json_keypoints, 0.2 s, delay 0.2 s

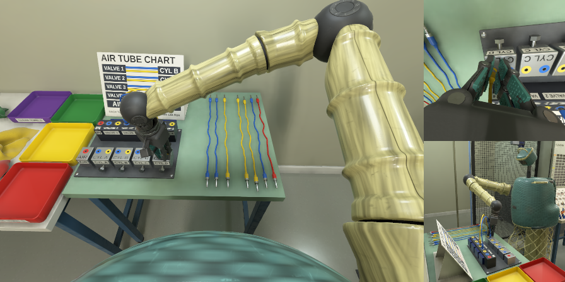R 549 181 904, 16 -6 -98, 37 93 0, 12. Camera 128 1 1454, 65 1 -76, 2 -100 0
{"arm": {"points": [529.8, 188.3, 1022.6, 543.3, 165.5, 904.5, 555.3, 195.6, 904.5]}}

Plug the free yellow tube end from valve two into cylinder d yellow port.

{"arm": {"points": [530.0, 188.1, 1022.5, 541.6, 160.7, 904.3, 557.4, 200.2, 904.3]}}
